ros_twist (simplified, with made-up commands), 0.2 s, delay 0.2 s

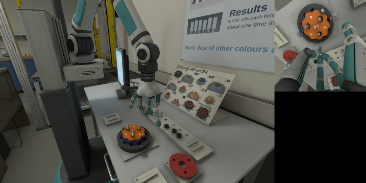R 334 -378 146, 0 0 -100, 93 38 0, 6, tips 0 -10 146, 90 -29 145, 7 9 146, -7 9 147, -93 -30 143. Base. Camera 162 -835 436, 25 90 -37, 96 -28 -3

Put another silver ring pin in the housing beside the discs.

twist: {linear: {x: -0.174, y: -0.101, z: -0.037}, angular: {x: -0.02, y: 0.01, z: 1.19}}
gripper: {position: 0.000}
thumb: {thumb_x: 0.000, thumb_y: 0.000, thumb_z: 0.000}
index: {index_x: 0.000, index_y: 0.000, index_z: 0.000}
middle: {middle_x: 0.000, middle_y: 0.000, middle_z: 0.000}
ring: {ring_x: 0.000, ring_y: 0.000, ring_z: 0.000}
little: {little_x: 0.000, little_y: 0.000, little_z: 0.000}
cmd_vel: {linear: {x: 0.000, y: 0.000}, angular: {z: 0.00}}
